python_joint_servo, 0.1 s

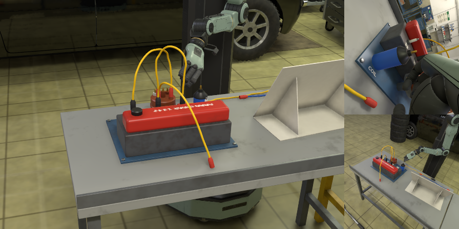R joints 51 -17 115 9 -46 -52, 363 -335 92, -1 -54 -84, 97 -20 12, 18, tips 22 30 129, 23 83 130, 7 52 89, -13 48 80. Torso joints 735. Base. Camera 1935 -1005 843, -83 33 -46, 36 93 2
arm.servo_j([0.898, -0.300, 2.016, 0.151, -0.799, -0.902])
arm.gripper.move(0.018)
arm.move_thumb(0.022, 0.030, 0.129)
arm.move_index(0.023, 0.083, 0.130)
arm.move_middle(0.007, 0.052, 0.089)
arm.move_ring(-0.013, 0.048, 0.080)
torso.move(0.735)
base.move(0.000, 0.000, 0.000)

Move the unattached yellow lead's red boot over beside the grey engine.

arm.servo_j([0.932, -0.291, 1.940, 0.304, -0.795, -1.208])
arm.move_thumb(0.022, 0.030, 0.128)
arm.move_index(0.022, 0.083, 0.130)
